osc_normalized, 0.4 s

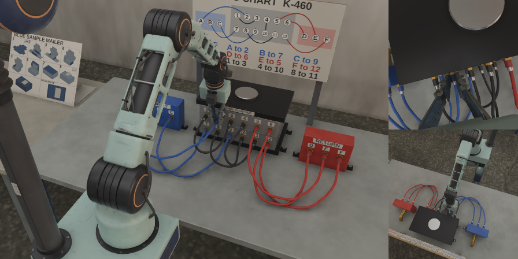R 648 -20 977, 24 0 -97, -1 -100 0, 15. Base. Camera -428 -351 1782, 74 29 -61, 37 -93 0

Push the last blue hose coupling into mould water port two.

[-0.004, 0.000, -0.003, 0.000, 0.000, 0.000, 0.57, 0.000, 0.000, 0.000]
